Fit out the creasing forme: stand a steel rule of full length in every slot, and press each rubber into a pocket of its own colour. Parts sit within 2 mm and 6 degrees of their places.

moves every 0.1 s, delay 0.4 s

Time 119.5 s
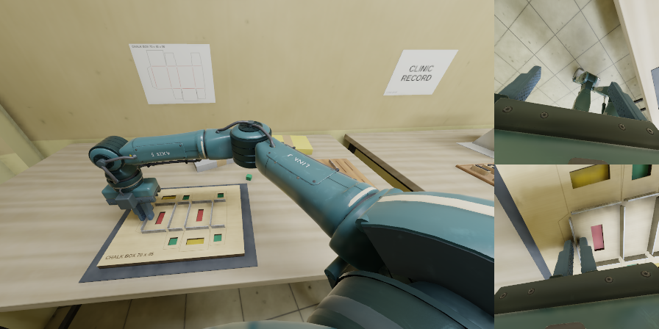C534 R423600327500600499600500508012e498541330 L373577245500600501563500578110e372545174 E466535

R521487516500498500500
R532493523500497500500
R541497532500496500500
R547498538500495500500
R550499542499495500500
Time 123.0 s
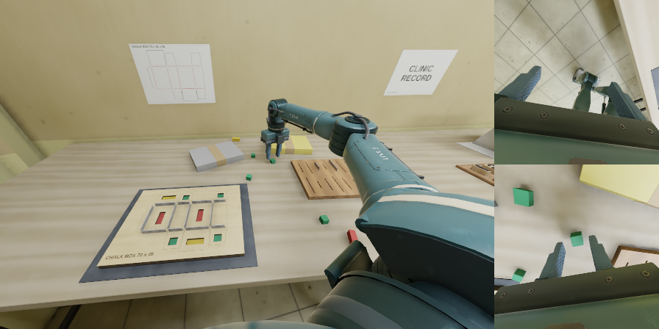C534 R525599407500600499591501542040e558542340 L373577245500600501563500578110e372545174 E466535

hold
hold
hold
R500499500
R500491500
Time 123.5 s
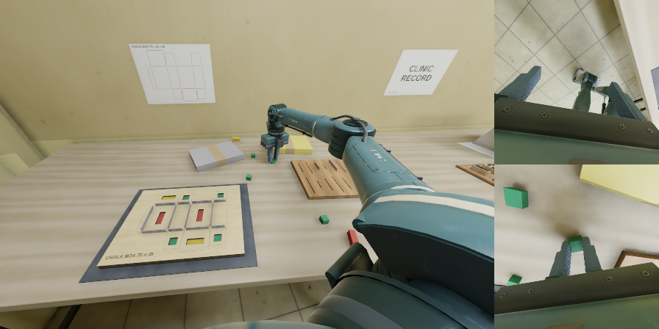C534 R525603407500600499591501542020e558544340 L373577245500600501563500578110e372545174 E466535

R500480499
R497475496
R493476491500501500500
R484480483500503500500
R475484474500505500500
R469490466500506500500
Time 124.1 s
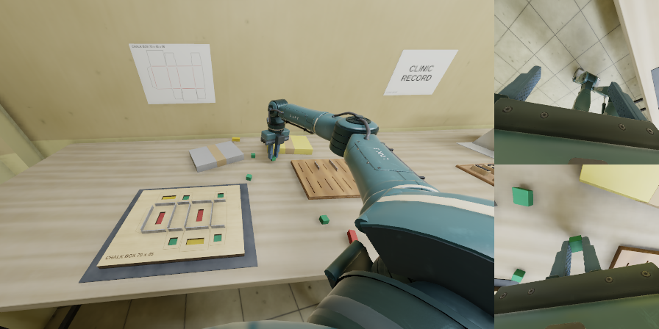C534 R525597406500600499591501542019e558542340 L373577245500600501563500578110e372545174 E466535

R464494460499507500500
R461497457499508500500
R458498455499508500500e497496500
R457500454499508500500e491494502
R459500455499508500500e486498504
